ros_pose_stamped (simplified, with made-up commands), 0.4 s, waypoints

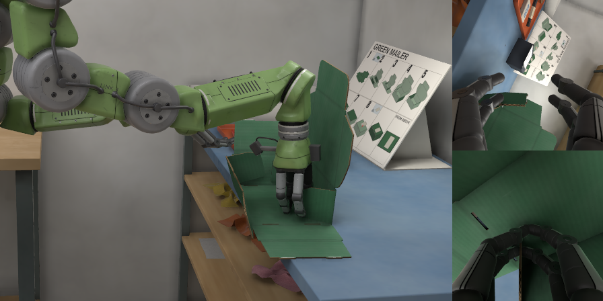R 568 -58 18, 10 -2 -99, 55 84 4, 0, tips 18 -2 145, 18 7 145, -18 -5 141, -18 -18 143. L 491 237 128, 93 31 -21, 7 41 91, 70, tips 19 43 147, 18 -43 146, -18 -47 147, -18 43 146. Base. Camera 94 -1412 531, 22 94 -27, 97 -22 5
right_pose: {position: {x: 0.5679, y: -0.0576, z: 0.0179}, orientation: {x: 0.285, y: 0.957, z: 0.005, w: 0.050}}
right_gripper: {position: 0.0000}
right_thumb: {thumb_x: 0.0183, thumb_y: -0.0019, thumb_z: 0.1447}
right_index: {index_x: 0.0184, index_y: 0.0069, index_z: 0.1452}
right_middle: {middle_x: -0.0184, middle_y: -0.0054, middle_z: 0.1407}
right_ring: {ring_x: -0.0184, ring_y: -0.0179, ring_z: 0.1425}
left_pose: {position: {x: 0.4912, y: 0.2374, z: 0.1275}, orientation: {x: 0.327, y: 0.706, z: 0.432, w: 0.456}}
left_gripper: {position: 0.0698}
left_thumb: {thumb_x: 0.0185, thumb_y: 0.0429, thumb_z: 0.1467}
left_index: {index_x: 0.0184, index_y: -0.0429, index_z: 0.1465}
left_middle: {middle_x: -0.0184, middle_y: -0.0471, middle_z: 0.1468}
left_ring: {ring_x: -0.0184, ring_y: 0.0427, ring_z: 0.1465}
base: {forward: 0.0000, left: 0.0000, turn_left: 0.000}

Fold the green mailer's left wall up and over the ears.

right_pose: {position: {x: 0.5641, y: -0.0594, z: 0.0020}, orientation: {x: 0.284, y: 0.958, z: 0.001, w: 0.044}}
right_thumb: {thumb_x: 0.0183, thumb_y: 0.0265, thumb_z: 0.1246}
right_index: {index_x: 0.0184, index_y: -0.0358, index_z: 0.1131}
right_middle: {middle_x: -0.0184, middle_y: -0.0338, middle_z: 0.1164}
right_ring: {ring_x: -0.0184, ring_y: 0.0148, ring_z: 0.1253}
left_pose: {position: {x: 0.5086, y: 0.2339, z: 0.1280}, orientation: {x: 0.327, y: 0.707, z: 0.431, w: 0.456}}
left_thumb: {thumb_x: 0.0185, thumb_y: 0.0423, thumb_z: 0.1466}
left_index: {index_x: 0.0184, index_y: -0.0424, index_z: 0.1463}
left_middle: {middle_x: -0.0184, middle_y: -0.0447, middle_z: 0.1467}
left_ring: {ring_x: -0.0184, ring_y: 0.0425, ring_z: 0.1464}
